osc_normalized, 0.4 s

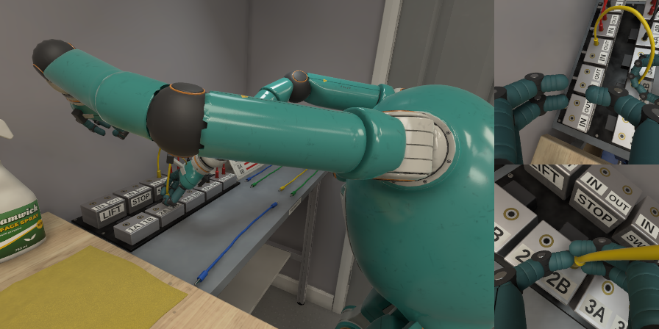R 599 212 910, 68 24 -70, 57 -77 28, 1, tips 0 -11 128, 12 1 129, -12 12 131. L 683 290 1099, 37 -61 -70, -93 -26 -27, 16, tips 0 17 130, 12 -16 131, -12 -16 131. Base. Camera 59 721 1262, 45 -83 -33, -87 -49 3

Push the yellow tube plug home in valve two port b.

[-0.002, -0.003, -0.072, 0.000, 0.000, 0.000, 1.00, 0.000, 0.032, -0.028, 0.000, -0.028, -0.015, 0.000, -0.027, -0.021, 0.000, 0.000, 0.000, 0.000, 0.000, 0.000, 0.74, 0.000, 0.000, 0.000, 0.000, 0.000, 0.000, 0.000, 0.000, 0.000, 0.000, 0.000, 0.000]
